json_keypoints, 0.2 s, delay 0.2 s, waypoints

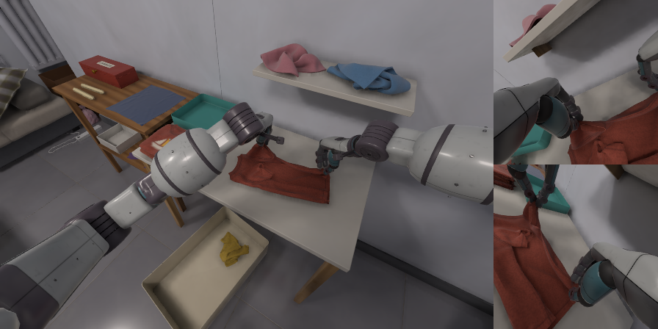R 769 -161 809, 0 0 -100, 91 42 0, 15, tips 21 40 153, 30 76 155, 6 76 154. L 788 77 873, 22 -2 -98, -97 9 -22, 0, tips 16 -53 151, 32 -61 153, 6 -68 156. Base. Head 12 48. Camera 216 16 1382, 66 14 -74, 21 -98 0
{"right": {"points": [769.6, -160.4, 928.6, 753.3, -168.0, 808.7, 784.9, -153.3, 808.5], "thumb": [21.2, 40.4, 153.4], "index": [29.8, 75.6, 154.5], "middle": [5.5, 75.9, 154.3]}, "left": {"points": [761.3, 79.4, 989.8, 777.9, 77.6, 870.5, 797.3, 75.7, 874.9], "thumb": [16.1, -53.3, 150.5], "index": [32.1, -61.1, 153.2], "middle": [6.3, -68.3, 155.8]}, "base": [0.0, 0.0, 0.000], "head": [0.209, 0.837]}

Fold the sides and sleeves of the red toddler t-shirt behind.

{"right": {"points": [769.8, -161.1, 928.0, 753.5, -168.6, 808.0, 785.0, -154.0, 807.9], "thumb": [21.1, 40.7, 153.1], "index": [29.8, 75.4, 154.5], "middle": [5.5, 75.7, 154.2]}, "left": {"points": [789.4, 81.1, 996.5, 805.2, 79.3, 877.1, 824.6, 77.6, 881.4], "thumb": [24.6, -80.5, 138.2], "index": [28.4, -44.0, 144.7], "middle": [6.9, -53.3, 148.5]}, "base": [-0.2, 0.1, 0.000], "head": [0.211, 0.851]}
